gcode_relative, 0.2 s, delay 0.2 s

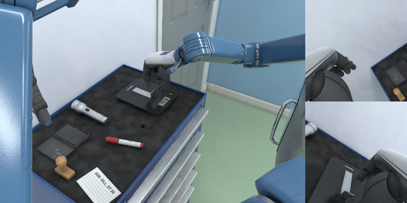R 662 -135 1034, 15 -3 -99, 98 -15 15, 17, tips 22 41 177, 22 96 178, 9 62 106, -14 57 94, -30 55 85. L 654 397 1319, 0 0 -100, -100 0 0, 136, tips 21 15 175, 30 -148 177, 6 -149 178, -18 -150 173, -40 -147 146. Camera 202 588 1651, 42 -65 -63, -84 -54 0

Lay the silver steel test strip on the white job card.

T1 G91 G1 X0.0 Y-0.1 Z-7.9 A0.0 B0.0 C0.0 S2.7
T1 M100 (thumb) 0.6 4.8 -1.5
T1 M100 (index) 0.2 -3.8 -1.0
T1 M100 (middle) 0.1 0.0 -1.6
T1 M100 (ring) 0.0 0.5 -1.9
T1 M100 (little) 0.2 0.0 -1.4
T2 G91 G1 X-0.4 Y-0.2 Z0.3
